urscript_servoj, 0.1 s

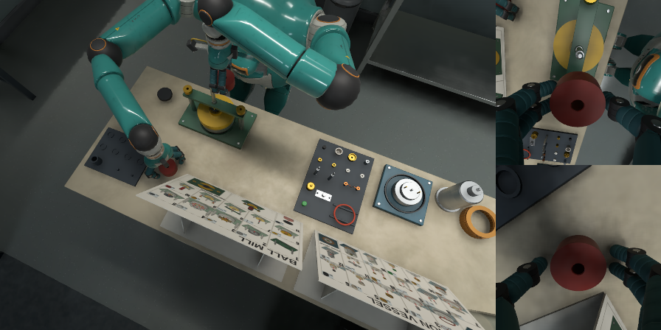R joints 106 47 -73 81 -89 89 83, 571 -102 18, 0 0 -100, -90 44 0, 73, tips 0 -46 145, 12 44 146, -12 44 146. L joints 136 48 -62 112 -56 101 -70, 326 16 256, 0 0 -100, -99 -15 0, 48, tips 0 33 145, 12 -32 146, -12 -33 146. Torso joints 404. Base. Camera 756 271 917, -31 -13 -94, -39 92 0
servoj([1.8519, 0.8187, -1.2794, 1.4192, -1.5584, 1.5494, 1.4561]) # right
rq_move(108) # right
set_thumb([0.000, -0.046, 0.145]) # right
set_index([0.012, 0.044, 0.146]) # right
set_middle([-0.012, 0.044, 0.146]) # right
servoj([2.3718, 0.8384, -1.0783, 1.9490, -0.9825, 1.7597, -1.2279]) # left
rq_move(157) # left
set_thumb([0.000, 0.033, 0.145]) # left
set_index([0.012, -0.032, 0.146]) # left
set_middle([-0.012, -0.033, 0.146]) # left
set_torso([0.404])
set_base([0.000, 0.000, 0.0000])

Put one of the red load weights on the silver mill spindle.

servoj([1.8517, 0.8192, -1.2793, 1.4201, -1.5584, 1.5491, 1.4564]) # right
rq_move(107) # right
set_index([0.012, 0.045, 0.146]) # right
set_middle([-0.012, 0.045, 0.146]) # right
servoj([2.3805, 0.8105, -1.0826, 1.9211, -0.9889, 1.7618, -1.2263]) # left
rq_move(187) # left
set_thumb([0.000, 0.008, 0.137]) # left
set_index([0.012, -0.012, 0.141]) # left
set_middle([-0.012, -0.013, 0.141]) # left
set_base([0.000, 0.000, -0.0002])
